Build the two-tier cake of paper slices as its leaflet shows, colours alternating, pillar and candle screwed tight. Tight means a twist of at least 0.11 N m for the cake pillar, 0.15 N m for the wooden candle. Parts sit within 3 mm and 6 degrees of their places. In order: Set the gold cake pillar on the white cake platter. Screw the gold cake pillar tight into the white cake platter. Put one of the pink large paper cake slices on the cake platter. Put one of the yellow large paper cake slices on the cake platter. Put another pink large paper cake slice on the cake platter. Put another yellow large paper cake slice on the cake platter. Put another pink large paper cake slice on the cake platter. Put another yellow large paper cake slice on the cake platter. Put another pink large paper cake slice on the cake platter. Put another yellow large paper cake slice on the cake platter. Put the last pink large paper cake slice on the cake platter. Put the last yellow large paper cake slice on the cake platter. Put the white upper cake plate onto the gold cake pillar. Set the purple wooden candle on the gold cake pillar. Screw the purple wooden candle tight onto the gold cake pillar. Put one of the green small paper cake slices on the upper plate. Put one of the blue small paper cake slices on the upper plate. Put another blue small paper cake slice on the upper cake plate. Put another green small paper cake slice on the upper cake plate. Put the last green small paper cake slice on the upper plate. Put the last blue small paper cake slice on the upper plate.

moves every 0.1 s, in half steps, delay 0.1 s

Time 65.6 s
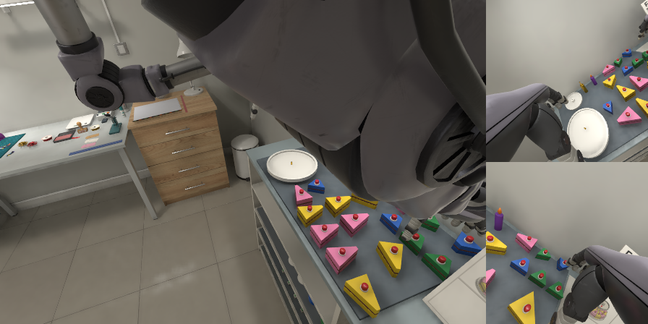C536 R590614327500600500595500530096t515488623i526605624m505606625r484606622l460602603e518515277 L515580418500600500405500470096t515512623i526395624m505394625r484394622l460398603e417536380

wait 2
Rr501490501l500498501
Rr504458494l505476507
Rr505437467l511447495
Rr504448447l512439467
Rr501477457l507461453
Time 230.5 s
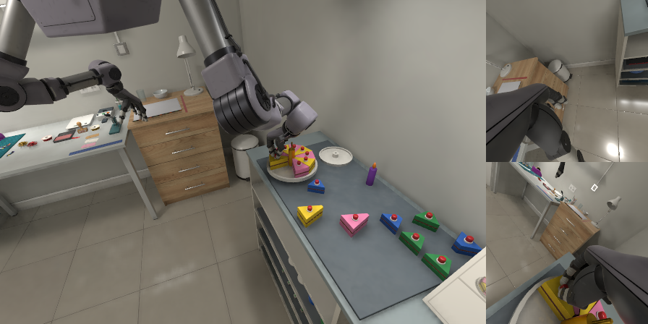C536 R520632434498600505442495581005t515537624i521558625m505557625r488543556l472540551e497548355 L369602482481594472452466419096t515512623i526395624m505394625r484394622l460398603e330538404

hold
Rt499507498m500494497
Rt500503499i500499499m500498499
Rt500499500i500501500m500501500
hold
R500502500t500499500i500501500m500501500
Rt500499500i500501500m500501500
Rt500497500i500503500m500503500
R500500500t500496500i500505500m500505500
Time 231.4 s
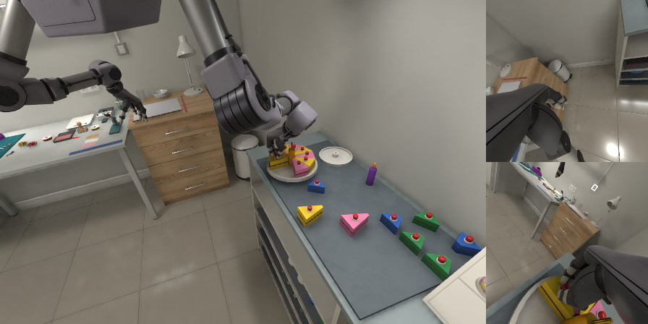C536 R520632434499600505442495581009t515535625i522560625m505559625r488543556l472540551e497548355 L369602482481594472452466419096t515512623i526395624m505394625r484394622l460398603e330538404

Rt500497500i500503500m500504500
Rt500498500i500501500m500501500r500498504l500499503
R500496500r500499505l500499504
R501482498r500499505l500499504
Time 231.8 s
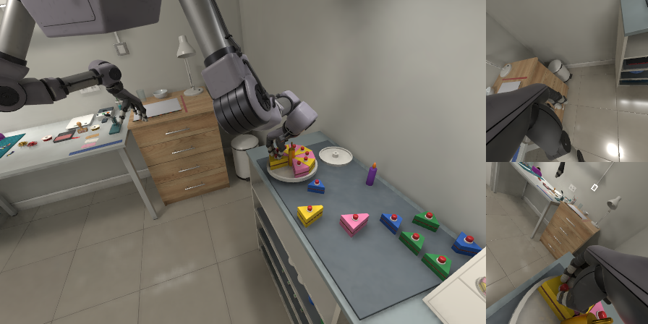C536 R520632434499600505442495581016t515532625i522563625m505563625r488542558l472540552e497548355 L369602482481594472452466419096t515512623i526395624m505394625r484394622l460398603e330538404

R502468494500504500500r500499505l500499505
R509470484500520500500r500499505
R516482471500536500500r500499504l500499504
R523492461500552500500
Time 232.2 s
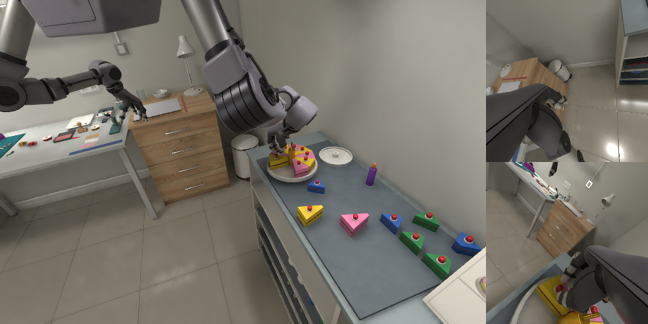C536 R522626432499600505451495587016t515532625i522563625m505562625r489541565l473538558e499544350 L369602482481594472452466419096t515512623i526395624m505394625r484394622l460398603e330538404

R526500458498560499500
R526502453498566499500
R526502453500566500500
R526502451500566500500
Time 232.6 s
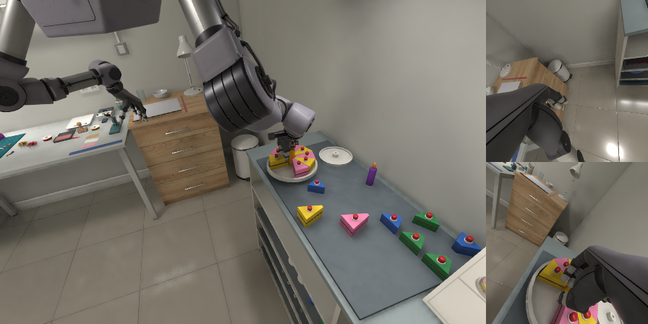C536 R527626422501600504494497600016t515532625i522563625m505562625r489540566l473538559e497537338 L369602482481594472452466419096t515512623i526395624m505394625r484394622l460398603e330538404

R529504450499566498500
R528504452499564498500
R525502455498562499500
R527502456498562499500
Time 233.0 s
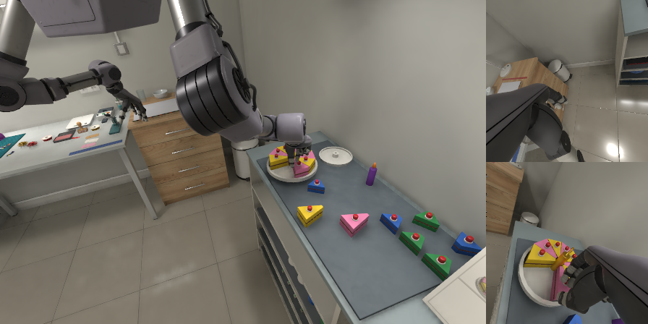C536 R534626412501600502542498591016t515532625i522563625m505562625r489540566l473538559e488534332 L369602482481594472452466419096t515512623i526395624m505394625r484394622l460398603e330538404

R526504459501560498500
R526504458501562498500
R529504456498564499500
R532502453498566499500
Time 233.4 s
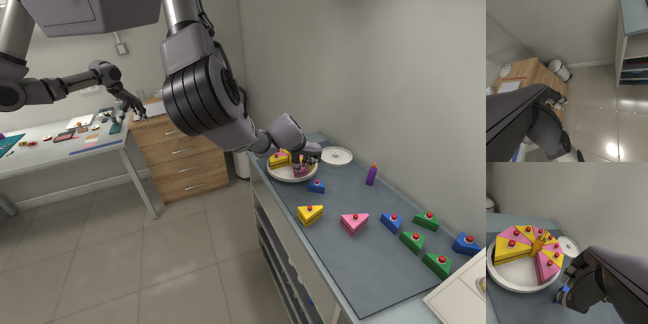C536 R539627402502600501578498563016t515532625i522563625m505562625r489540566l473538559e484533330 L369602482481594472452466419096t515512623i526395624m505394625r484394622l460398603e330538404

R529502454500566500500
R530502452500568500500
R530504452500566500500
R532504453499566502500
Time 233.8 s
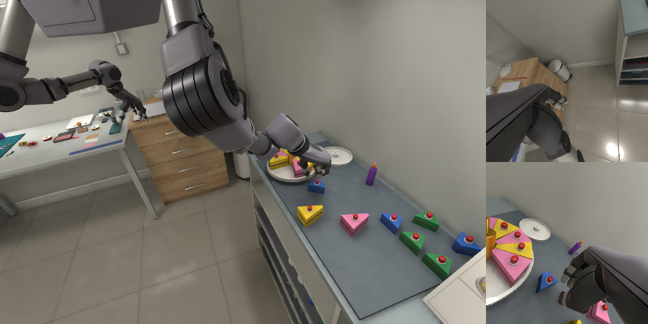C536 R546627392501600501598499518016t515532625i522563625m505562625r489540566l473538559e484533331 L369602482481594472452466419096t515512623i526395624m505394625r484394622l460398603e330538404

R532502453499566502500
R528502458498560501500
R523504463498550501500
R527502456498534501500
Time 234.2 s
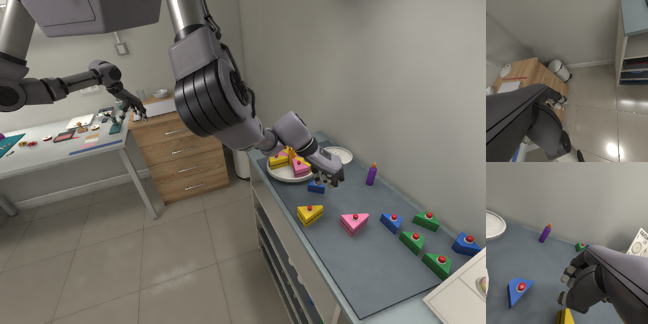C536 R553627383500600501596500472016t515532625i522563625m505562625r489540566l473538559e487535333 L369602482481594472452466419096t515512623i526395624m505394625r484394622l460398603e330538404

R536500439498516499500
R545502427
R549504422
R544504431
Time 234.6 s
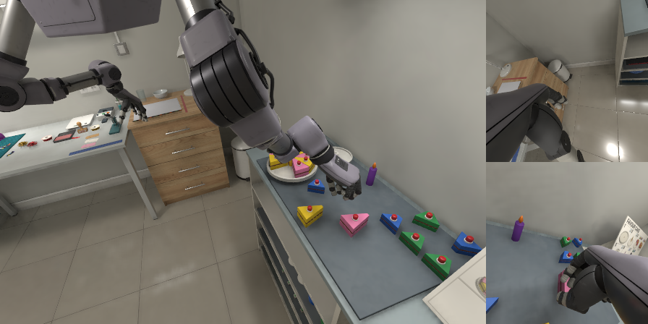C536 R561628369500600500592500462016t515532625i522563625m505562625r489540566l473538559e494530331 L369602482481594472452466419096t515512623i526395624m505394625r484394622l460398603e330538404

R536504446
R522506465500500500500
R509510482
R502510492
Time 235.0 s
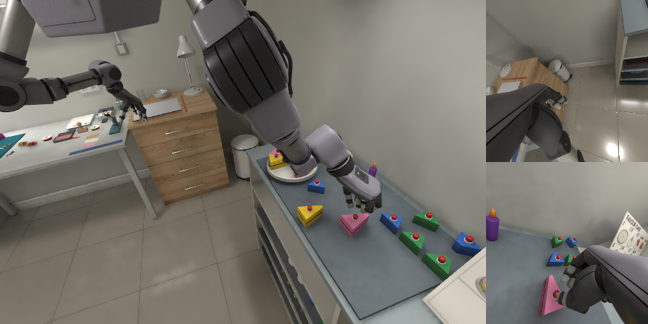C536 R568629359500600500592500462016t515532625i522563625m505562625r489540566l473538559e501524328 L369602482481594472452466419096t515512623i526395624m505394625r484394622l460398603e330538404

R500510500
hold
hold
hold
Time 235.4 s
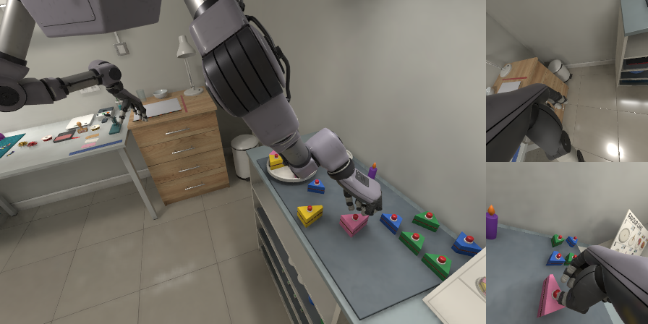C536 R568631358500600500592500462016t515532625i522563625m505562625r489540566l473538559e500526329 L369602482481594472452466419096t515512623i526395624m505394625r484394622l460398603e330538404

hold
R500502500
R500514500
R498526499
R498528501
R500524500
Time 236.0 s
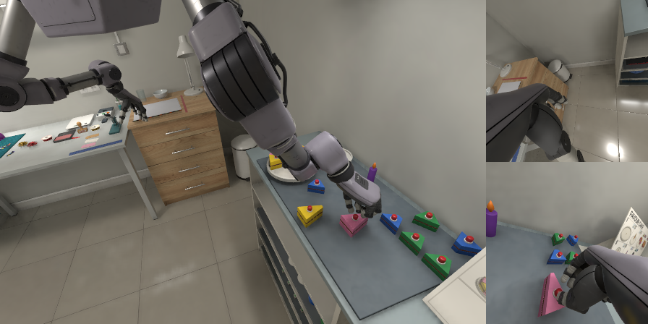C536 R568634358500600500592500462016t515532625i522563625m505562625r489540566l473538559e498529331 L369602482481594472452466419096t515512623i526395624m505394625r484394622l460398603e330538404

R500516500
R498510499
hold
R502500501
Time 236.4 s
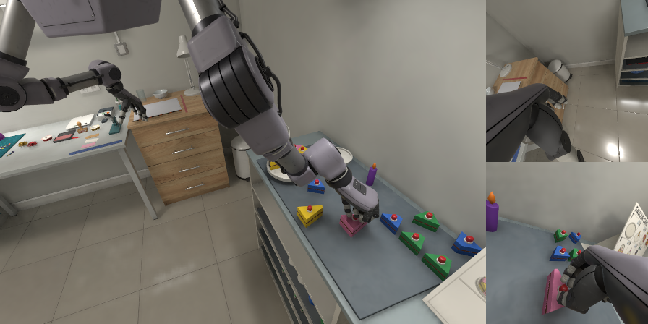C536 R567638358500600500592500462016t515532625i522563625m505562625r489540566l473538559e496532334 L369602482481594472452466419096t515512623i526395624m505394625r484394622l460398603e330538404

hold
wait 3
Rt500504500i500497500m500497500
Rt500506500i500495500m500496500
Rm500496500
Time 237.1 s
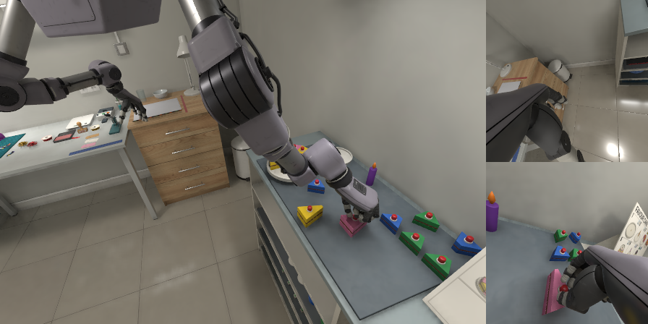C536 R568638358500600500592500462015t515532625i522562625m505562625r489540566l473538559e497533334 L369602482481594472452466419096t515512623i526395624m505394625r484394622l460398603e330538404

Rt500506500i500495500m500496500
Rt500500499i500495500m500495500
Rt500504498i500499499m500499499
Rt501509496i500498498m500498498r500500498l500500499
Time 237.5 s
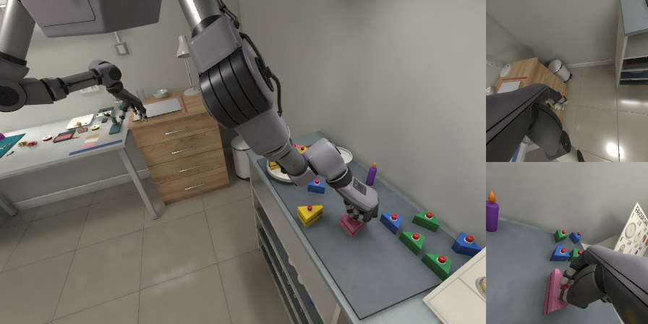C536 R568638358500600500592500462007t515535625i521558626m505558626r489540566l473538559e497532334 L369602482481594472452466419096t515512623i526395624m505394625r484394622l460398603e330538404

Rt501515495i500497498m500498498r500500497l500500497
Rt501513496i500495498m500496498
Rt501511497m500495498r500500497
Rr500500497l500500498
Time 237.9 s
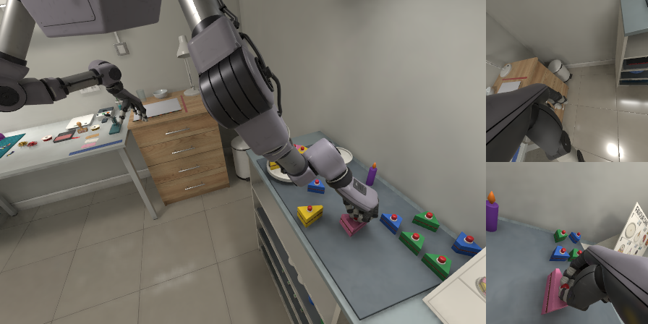C536 R568638358500600500592500462005t515538624i521558625m505559625r489540563l473538557e496532334 L369602482481594472452466419096t515512623i526395624m505394625r484394622l460398603e330538404

Rl500500498
Rr500500497l500500498
R500490500l500501498
R498474499
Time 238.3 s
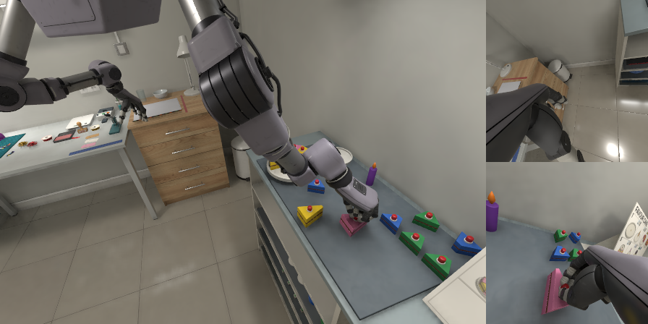C536 R568638358500600500592500462005t515538624i521558625m505559625r489540560l473538555e496532334 L369602482481594472452466419096t515512623i526395624m505394625r484394622l460398603e330538404

R497450503500498500500m500494497r500501498l500501498
R492424512500494500500
R481416530498492499500
R466422549498490499500t501510497r500501499l500501498
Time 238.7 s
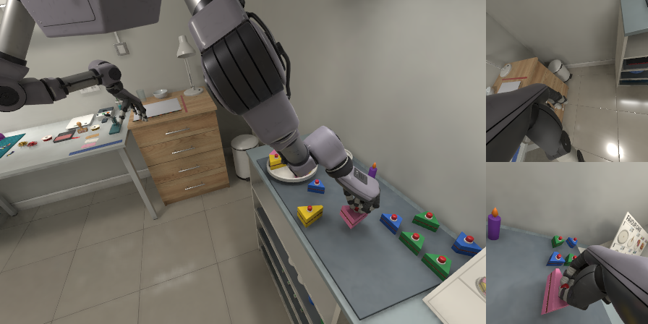C536 R567627360501600500593499463005t515538624i521558625m505558625r488541557l473539553e501522327 L369602482481594472452466419096t515512623i526395624m505394625r484394622l460398603e330538404

R452442568500490500500
R445464578500490500500
R441484585498490499500
R439494591499490498500
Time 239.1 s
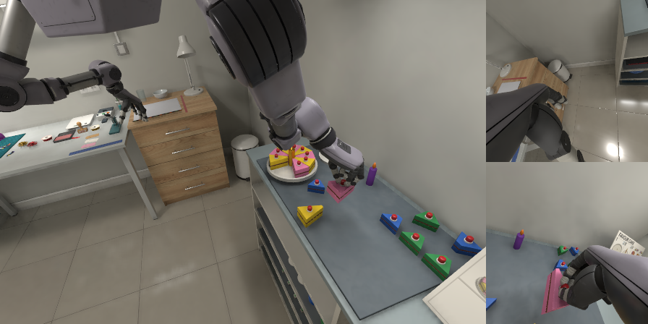C536 R557614373502600499595498470005t515538624i521558625m505558625r488542556l472540551e503515323 L369602482481594472452466419096t515512623i526395624m505394625r484394622l460398603e330538404

R440498589501490498500
R439500587500490500500
R438500589501490498500
R439500587501490498500
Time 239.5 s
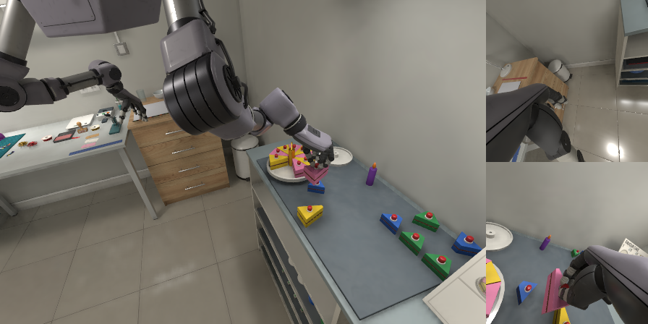C536 R544612392503600498597497478005t515538624i521558625m505558625r488542556l472540551e482534331 L369602482481594472452466419096t515512623i526395624m505394625r484394622l460398603e330538404

R439500587501490498500
R438502589498490499500
R442506583498490499500
R448510575501490498500
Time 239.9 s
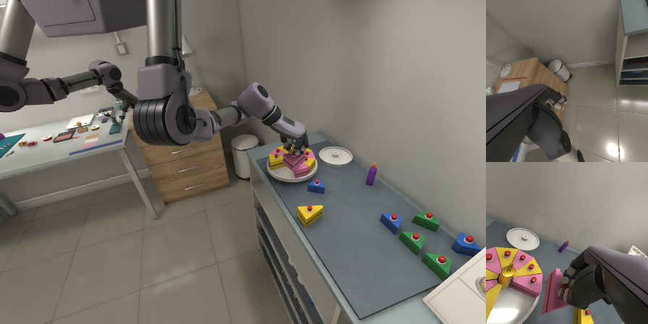C536 R530613411504600497599495485005t515538624i521558625m505558625r488542556l472540551e458548350 L369602482481594472452466419096t515512623i526395624m505394625r484394622l460398603e330539404

R460520555502492499500
R474532534502494501500
R488534513500496500500
R497526503
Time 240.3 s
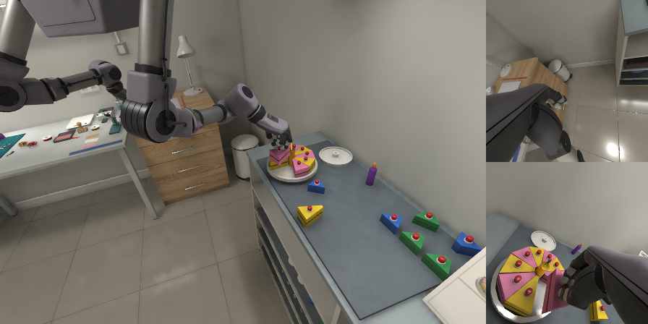C536 R521617424505600497599494491005t515538624i521558625m505558625r488542556l472540551e446552363 L369601482481594472452466419096t515512623i526395624m505394625r484394622l460398603e330538404

R500516500
R502510501
hold
R501502498
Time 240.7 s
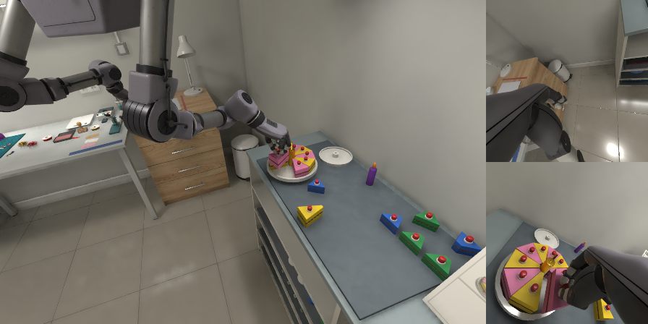C536 R521621424506600497599494492005t515538624i521558625m505558625r488542556l472540551e447552364 L369602482481594472452466419096t515512623i526395624m505394625r484394622l460398603e330538404

hold
hold
hold
R499512502498494499500
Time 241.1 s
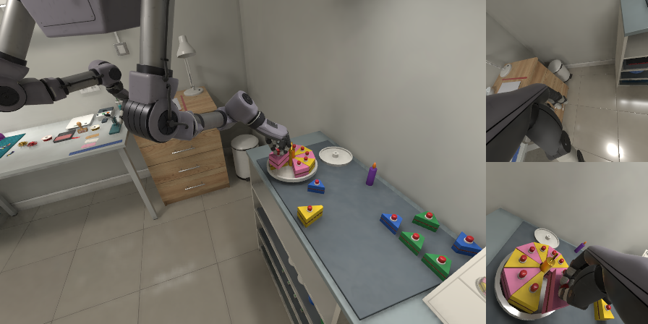C536 R521622424506600498599494492005t515538624i521558625m505558625r488542556l472540551e447552364 L369602482481594472452466419096t515512623i526395624m505394625r484394622l460398603e330538404

R501524504496490499500
R507530506
R512532510500498500500
R510524509
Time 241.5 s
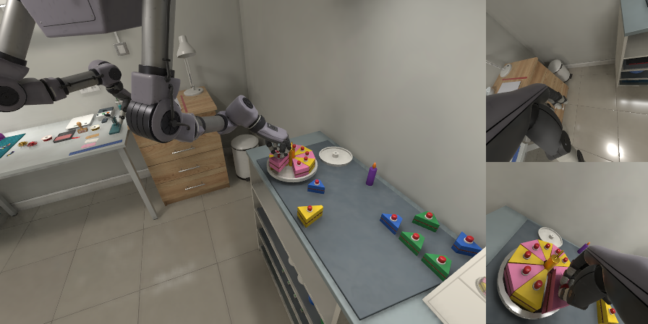C536 R521626425506600496600494496005t515538624i521558625m505558625r488542556l472540551e449553365 L369602482481594472452466419096t515512623i526395624m505394625r484394622l460398603e330538404

R507516506
R501514504
R499512504
R497512503
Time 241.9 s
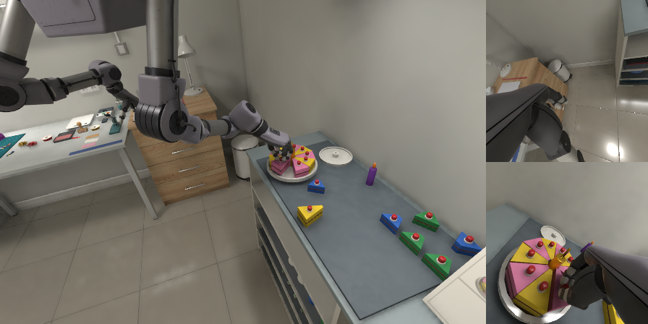C536 R523630426506600496600494497005t515538624i521558625m505558625r488542556l472540551e451554367 L369602482481594472452466419096t515512623i526395624m505394625r484394622l460398603e330538404

R498510501
hold
hold
R498500499
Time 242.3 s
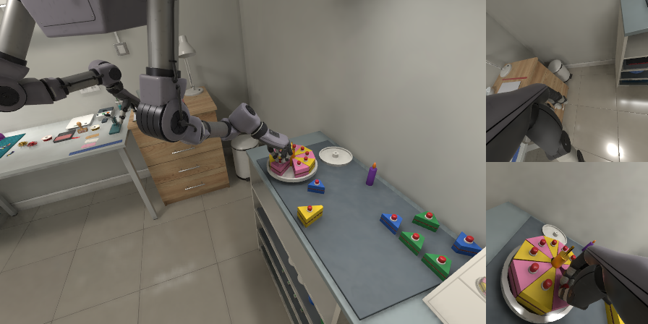C536 R522632427506600496600494497005t515538624i521558625m505558624r488542556l472540551e451555367 L369602482481594472452466419096t515512623i526395624m505394625r484394622l460398603e330538404

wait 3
Rt501505498i500497499m500497499
Rt500501500i500499500m500499500
Rt500499500i500501500m500501500
Ri500501500
Rt500499500i500501500m500501500
Rt500499500i500502500m500502500
Rt500497500i500503500m500503500
Ri500503500m500503500
Rt500497500r500499502l500499502
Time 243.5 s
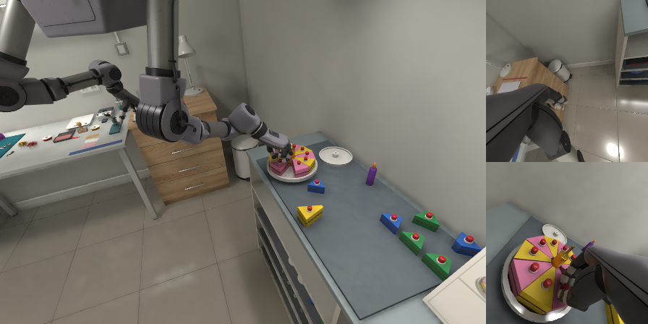C536 R522632427506600496600494497012t515535624i522561625m505562625r488542556l472540551e451555367 L369602482481594472452466419096t515512623i526395624m505394625r484394622l460398603e330538404

Rt500498500i500500501m500500501r500499505l500499504
R500490500t500498500i500499500m500499500r500499505l500499505
R501474498r500499506l500499505
R505470483500506500500i500500499r500499505l500499504
